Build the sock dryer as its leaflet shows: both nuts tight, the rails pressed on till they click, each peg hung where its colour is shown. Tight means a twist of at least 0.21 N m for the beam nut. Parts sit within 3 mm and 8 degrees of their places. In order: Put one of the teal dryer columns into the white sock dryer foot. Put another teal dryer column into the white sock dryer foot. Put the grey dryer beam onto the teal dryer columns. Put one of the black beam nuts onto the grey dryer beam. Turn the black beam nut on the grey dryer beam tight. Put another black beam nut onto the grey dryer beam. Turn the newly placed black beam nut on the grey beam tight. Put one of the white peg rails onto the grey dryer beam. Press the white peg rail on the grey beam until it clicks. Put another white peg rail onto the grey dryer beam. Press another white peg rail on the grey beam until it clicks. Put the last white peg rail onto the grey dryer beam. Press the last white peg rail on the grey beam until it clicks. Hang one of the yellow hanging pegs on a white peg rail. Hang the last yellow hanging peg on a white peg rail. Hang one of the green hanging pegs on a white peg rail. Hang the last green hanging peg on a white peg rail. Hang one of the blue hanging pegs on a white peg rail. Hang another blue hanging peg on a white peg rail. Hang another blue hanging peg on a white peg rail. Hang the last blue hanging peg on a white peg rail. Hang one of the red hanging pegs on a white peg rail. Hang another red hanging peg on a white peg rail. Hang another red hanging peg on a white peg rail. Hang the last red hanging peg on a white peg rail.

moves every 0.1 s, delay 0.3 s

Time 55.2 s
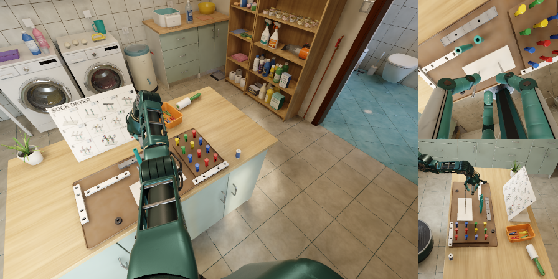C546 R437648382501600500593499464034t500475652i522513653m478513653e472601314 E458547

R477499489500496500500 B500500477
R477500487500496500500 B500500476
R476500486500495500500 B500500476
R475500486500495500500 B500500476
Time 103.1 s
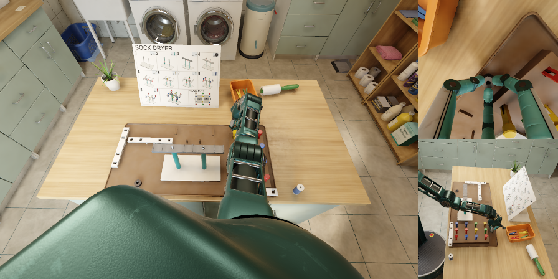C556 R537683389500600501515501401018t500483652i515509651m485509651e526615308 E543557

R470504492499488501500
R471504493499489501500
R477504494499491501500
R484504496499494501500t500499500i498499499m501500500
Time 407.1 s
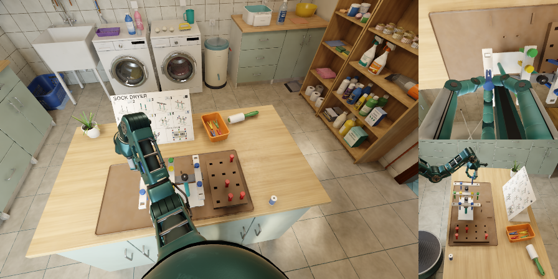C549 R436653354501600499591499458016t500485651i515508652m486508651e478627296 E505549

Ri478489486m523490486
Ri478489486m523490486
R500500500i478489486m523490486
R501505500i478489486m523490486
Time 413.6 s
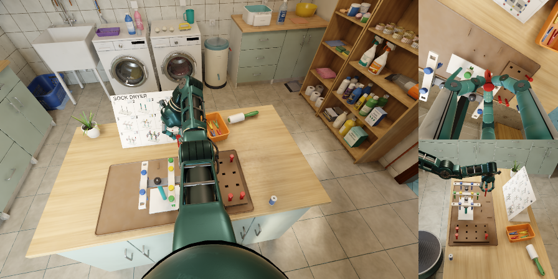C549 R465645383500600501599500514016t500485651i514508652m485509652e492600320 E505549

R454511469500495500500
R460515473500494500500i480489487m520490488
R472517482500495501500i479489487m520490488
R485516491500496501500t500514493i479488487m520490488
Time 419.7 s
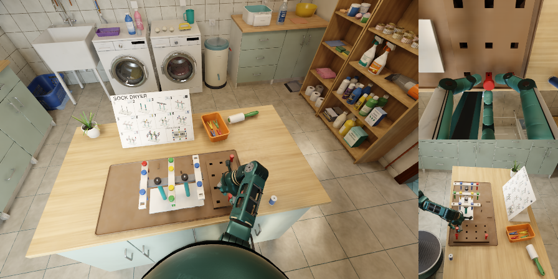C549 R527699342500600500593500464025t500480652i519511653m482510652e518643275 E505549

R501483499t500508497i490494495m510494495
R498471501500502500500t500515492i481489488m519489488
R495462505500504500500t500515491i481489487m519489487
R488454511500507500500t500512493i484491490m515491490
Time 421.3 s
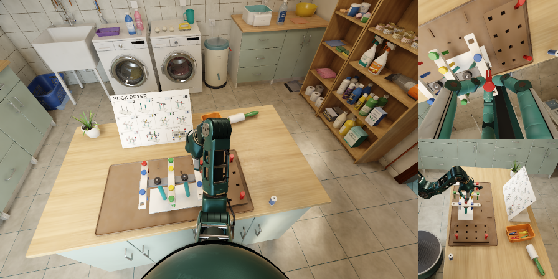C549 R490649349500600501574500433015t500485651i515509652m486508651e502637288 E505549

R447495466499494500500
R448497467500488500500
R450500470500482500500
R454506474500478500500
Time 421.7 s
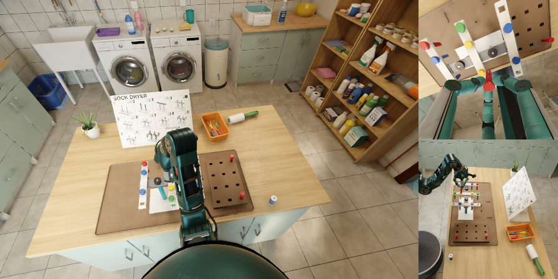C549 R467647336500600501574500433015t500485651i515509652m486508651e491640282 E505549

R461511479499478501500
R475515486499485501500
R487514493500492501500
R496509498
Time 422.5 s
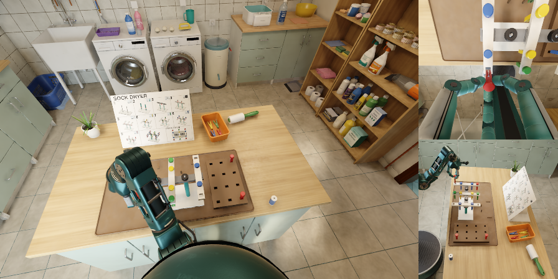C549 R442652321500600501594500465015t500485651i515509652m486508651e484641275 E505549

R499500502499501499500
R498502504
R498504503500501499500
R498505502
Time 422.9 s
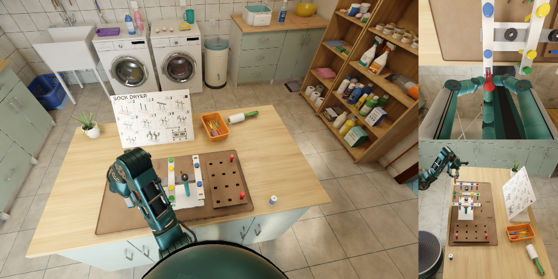C549 R442653321500600501594501465015t500485651i515509652m486508651e484641275 E505549

R499506501
R500507500
R501505500
Ri477487485m523488485
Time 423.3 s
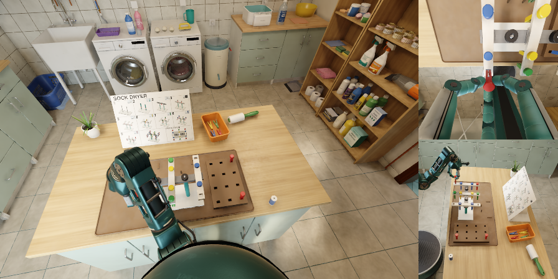C549 R441654322501600500593499464015t500485651i515509652m486508651e484641275 E505549

Rt500517491i476487484m524487484
Ri476487484m524487484
Ri476487484m524487484
R501501500
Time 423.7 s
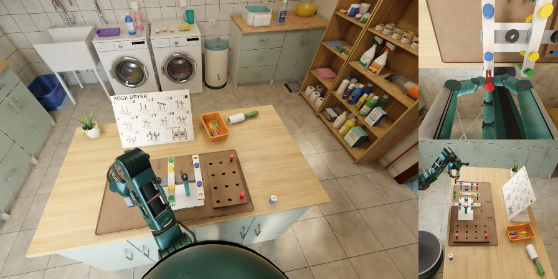C548 R441655322501600501593500464015t500485651i515509651m486508651e483641275 E505549

R501498500
R501496501
R500493500
hold
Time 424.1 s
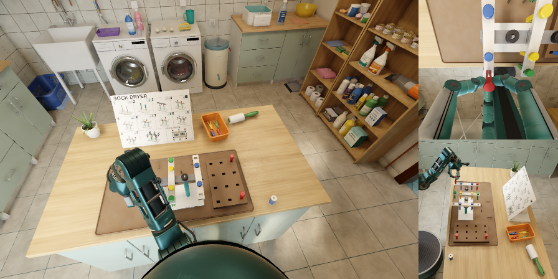C549 R441655322501600500593499464015t500485651i515509651m486508651e484641275 E505549

hold
hold
hold
R500501501500501500500
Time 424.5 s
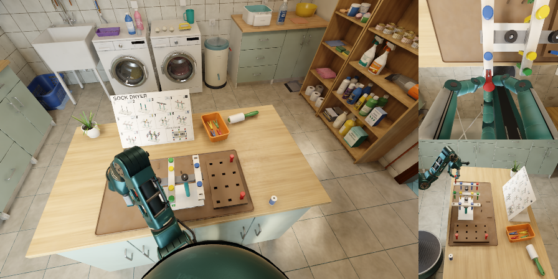C549 R441653322501600500593499464015t500485651i515509651m486508651e483641275 E505549

R500502500500502501500
R500506500
R501509500
R501507500
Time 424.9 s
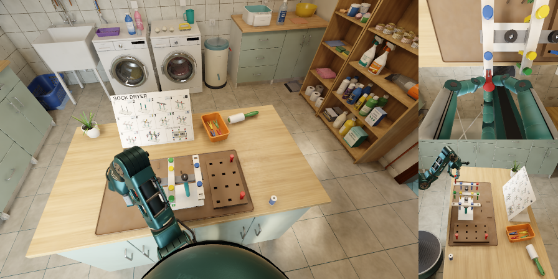C549 R441653322501600500593499463015t500485651i515509651m486508651e483641275 E505549

hold
hold
R500504500
R500503500
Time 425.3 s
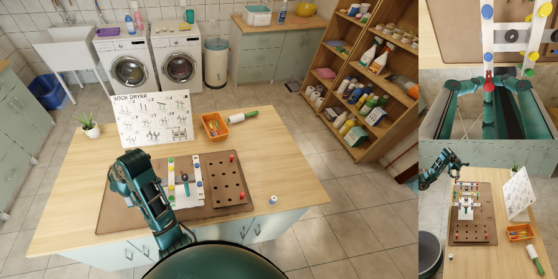C549 R441655322500600501592500462015t500485651i515509651m486508651e484642274 E505549

R500501499
R500498499
R499495500
R499493500
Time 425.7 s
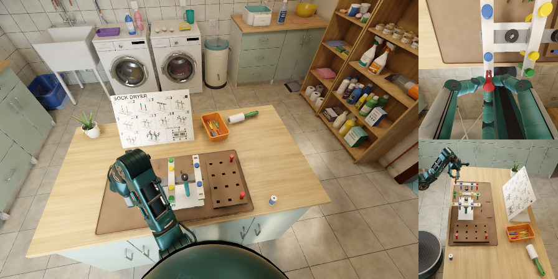C549 R441655322500600501592500462015t500485651i515509651m486508651e484642274 E505549

R500495500
Ri475487484m524488485
hold
Ri476487484m524488484
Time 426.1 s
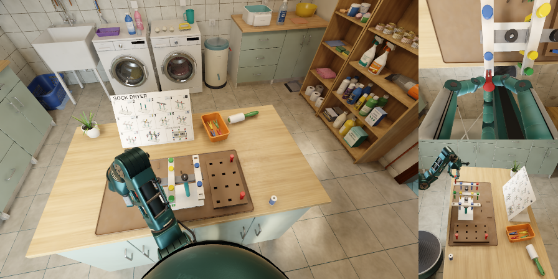C549 R441653322500600500592500462015t500485651i515509651m486508651e483641275 E505549

R500500500i476487484m524488484
R500501500i476487484m524488484
R500503499i476487484m524488484
R500507499i476487484m524488484
R501510499i476487484m524488484
R501508499i476487484m524488484
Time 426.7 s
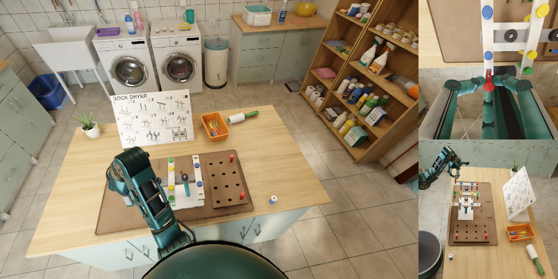C549 R441653322500600500592500462015t500485651i515509651m486508651e483641275 E505549

Ri476487484m524488484
Ri476487484m524488484
Ri476487484m524488484
R500501500i476488484m524488484
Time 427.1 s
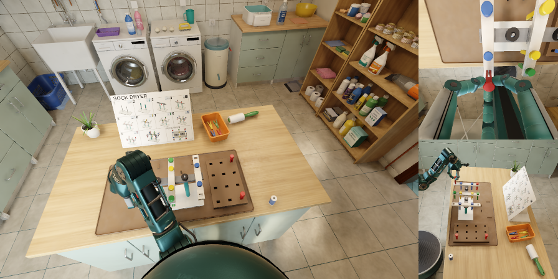C549 R441656321500600500592500462015t500485651i515509651m486508651e485642273 E505549

R499506500i476488484m524488484
R499512500i476488484m524488484
R499520500i476488484m524488484
R499525501i476488484m524488484
R499522500i475488484m524488484
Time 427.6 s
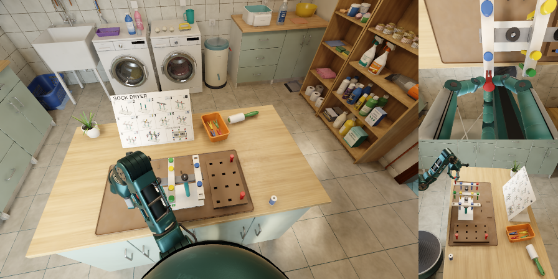C549 R441658321500600500592500462015t500485651i515509651m486508651e485643272 E505549

R500516500t500513494i481490489m519491489
R500509500t500504498i493497497m507497497
R500503500t500499500i501500500m499500500
R500494501t500499500
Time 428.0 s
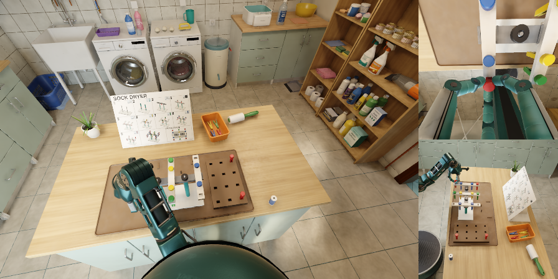C549 R441667321500600500592500462015t500485651i515509651m486508651e487645268 E505549

R503486502500501500500t500501500
R511478503500505500500t500500499
R521474504500509500500t500497499i502501499m498501499
R536478506500511500500t500493500i505503500m495503500
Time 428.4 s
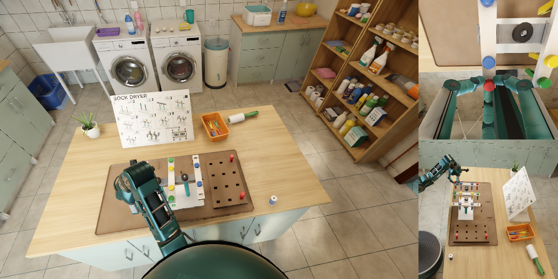C549 R441667322500600500592500462019t500483652i517510652m484509652e488645268 E505549

R549486508500511500500i505503501
R557495508500509500500m496502501
R560501508500506499500t500498501m498501501
R562505510499505499500
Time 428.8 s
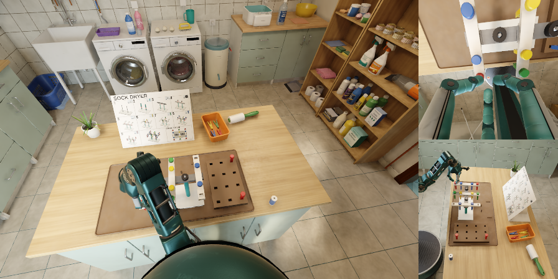C549 R452657324500600501587501450027t500478651i519511652m482511651e491644271 E505549

R562506514500504499500
R563509515500503499500
R562511514500504500500
R561513513500505500500
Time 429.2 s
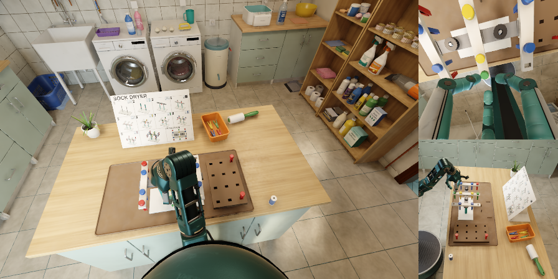C549 R474657327500600501582501443032t500475652i521512652m479512652e498645270 E505549

R560516512500506499500
R558522513500507499500
R556528515500509499500
R554535516500510499500
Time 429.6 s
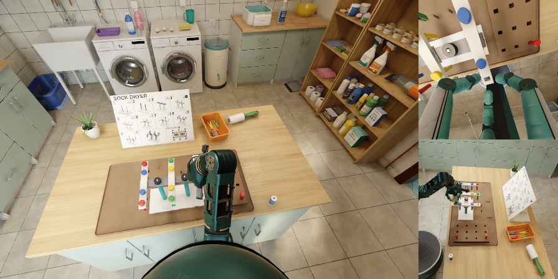C549 R503663333499600501578501437033t500475653i521512652m479512652e510645271 E505549

R551539515500511499500
R546541513501510499500
R539539512501508499500
R526532508
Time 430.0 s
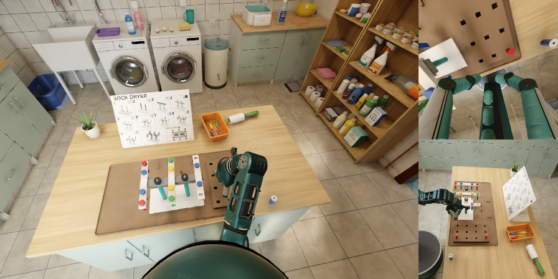C549 R527675339499600500569500428033t500475653i521512652m479512652e517644271 E505549

R512522504
R503511502
hold
hold
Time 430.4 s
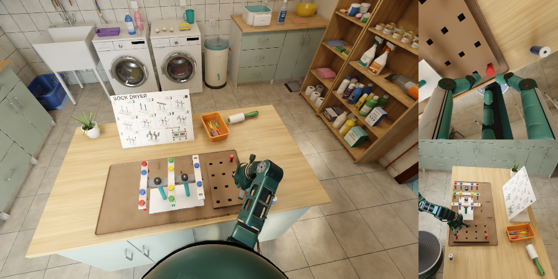C549 R541690343499600500562501422033t500475653i521512652m479512652e520643272 E505549

hold
R500507501
R500515502
R500518501
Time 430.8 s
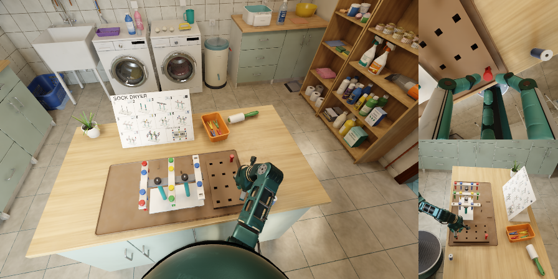C549 R541692343500600500562500422033t500475653i521512652m479512652e521643272 E505549

R500516500t500503500i498499500m502499500
R500510500t500505500i496498500m504498500
R499504500t500505500m504498500
Rt500505500i496497500m504497500
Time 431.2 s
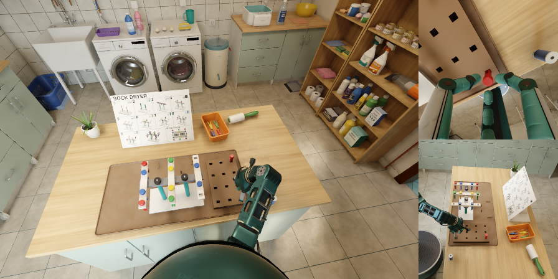C549 R541697344500600500562500422033t500475653i521512652m479512652e520643272 E505549

R500499500t500505500i496497500m504497500
R500493501t500504500i496497500m504497500
R500484502t500504498i495497497m505497497
R498474501500501500500t500511494i486492492m514492492
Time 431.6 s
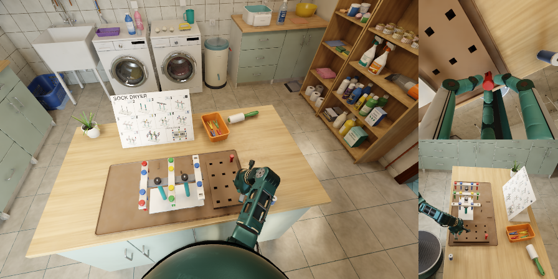C549 R541699344500600501562500422022t500482653i517510653m483510653e520643272 E505549

R495467500500503500500t500516491i480489487m519489487
R488457500500504500500t500514493i482490489m518490489
R482448500500505500500t500514492i481489488m519489488
R475444500499504500500t500516492i479488487m520488487
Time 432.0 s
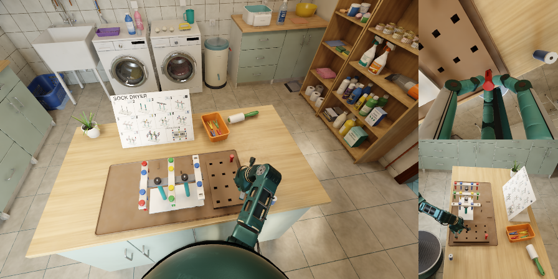C549 R541691344500600501561501421017t500484652i515509652m485508652e520643272 E505549

R468444498499503500500m521488487
R460449493499502501500t500516491i478488486m521488486
R455457487499502501500
R451468480499503501500
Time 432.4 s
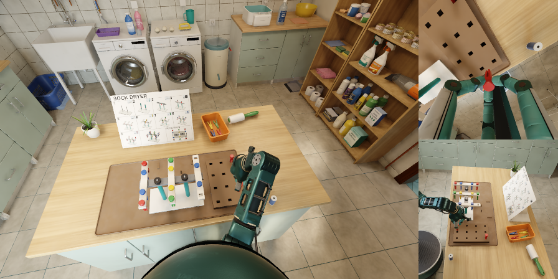C549 R532670344500600501557500418016t500485651i515508651m486508651e518642276 E505549

R449479475499503500500
R447489474500501500500m522488486
R449496476500497501500i478487485
R465501484499492501500
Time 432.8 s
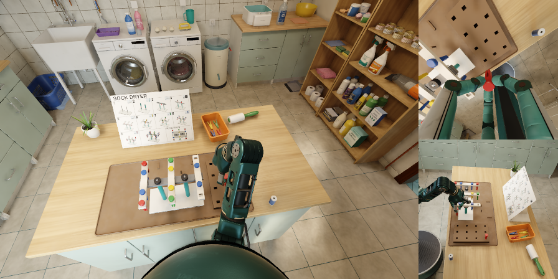C549 R513653338500600501553501415016t500485651i515508651m486508651e511643277 E505549

R482504492499489500500
R495504498499492500500
R499502500
hold
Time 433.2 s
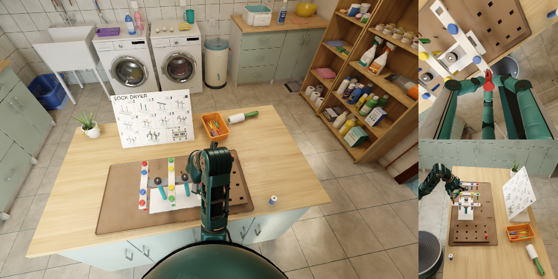C549 R496652330500600501559500419016t500485651i514508651m486508651e505645273 E505549

R500500500500500501500
hold
hold
R502501502500498500500
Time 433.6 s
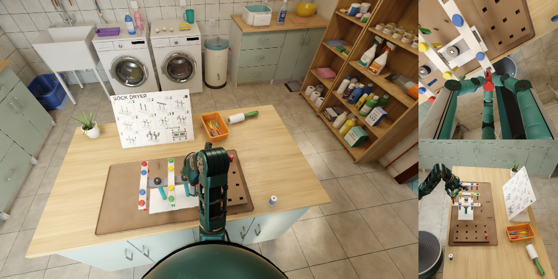C549 R495653329500600500563500422016t500485651i514508651m486508651e505645272 E505549

R503502504499496500500
R503504503
R501505501
R500507500
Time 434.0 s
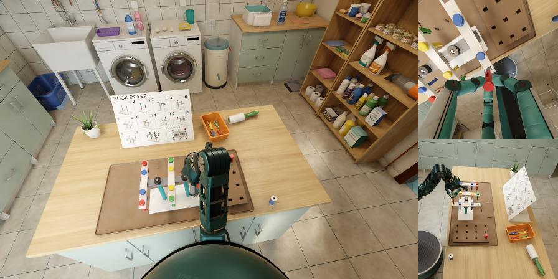C549 R495653329500600500564500423016t500485651i514508651m486508651e505645272 E505549

R500507499
R500505499
hold
hold
